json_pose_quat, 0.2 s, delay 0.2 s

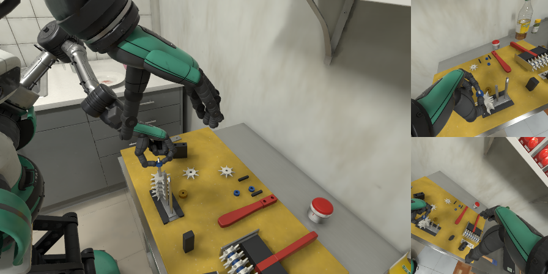R 394 -303 434, 0 0 -100, 100 0 0, 96, tips 15 -12 123, 21 106 124, 4 106 125, -13 107 122, -28 104 102. L 430 -124 179, 0 -37 -93, -100 1 0, 6, tips 18 -31 106, 18 -60 108, 6 -44 66, -10 -42 59, -22 -40 54. Base. Camera 299 -564 613, 42 69 -59, 87 -49 6
{"right": {"position": [0.394, -0.303, 0.434], "rotation": [0.000, -0.708, -0.707, 0.000], "gripper": 0.096, "thumb": [0.015, -0.012, 0.123], "index": [0.021, 0.106, 0.124], "middle": [0.004, 0.106, 0.125], "ring": [-0.013, 0.107, 0.122], "little": [-0.028, 0.104, 0.102]}, "left": {"position": [0.430, -0.124, 0.179], "rotation": [0.136, 0.691, -0.697, 0.134], "gripper": 0.006, "thumb": [0.018, -0.031, 0.106], "index": [0.018, -0.060, 0.108], "middle": [0.006, -0.044, 0.066], "ring": [-0.010, -0.042, 0.059], "little": [-0.022, -0.040, 0.054]}, "base": [0.000, 0.000, 0.000]}

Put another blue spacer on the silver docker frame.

{"right": {"position": [0.394, -0.302, 0.434]}, "left": {"position": [0.429, -0.124, 0.147], "gripper": 0.003, "thumb": [0.018, -0.033, 0.105], "index": [0.019, -0.056, 0.106], "little": [-0.021, -0.040, 0.053]}}
